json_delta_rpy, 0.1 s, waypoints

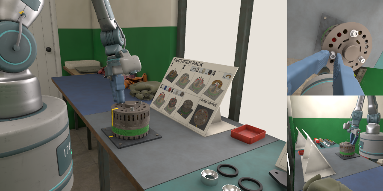R 329 237 136, 10 -24 -96, 37 -89 26, 16. Camera 328 -631 399, 10 96 -27, 99 -11 0

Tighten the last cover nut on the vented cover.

{"arm": {"position": {"x": 0.9, "y": -0.8, "z": -0.1}, "rotation": {"roll": 0.2, "pitch": -0.1, "yaw": 2.9}}}
